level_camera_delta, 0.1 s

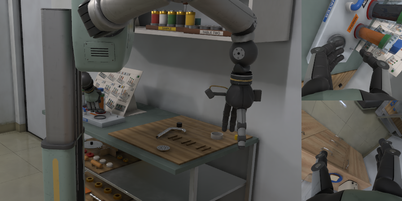R 252 332 990, 0 100 0, 5 0 100, 126, tips 0 -75 145, 23 74 147, 0 74 147, -23 74 147. L -281 511 1981, 21 74 64, 8 -67 74, 40, tips 0 30 145, 23 -28 146, 0 -28 147, -23 -28 146. Base. Camera 614, 1 23 97, 100 -2 0

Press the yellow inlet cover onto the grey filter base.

R500500500500500500500i500500500m500500500r500500500 L558506482517476499499t500500500i500500500m500500500r500501500 B500500500
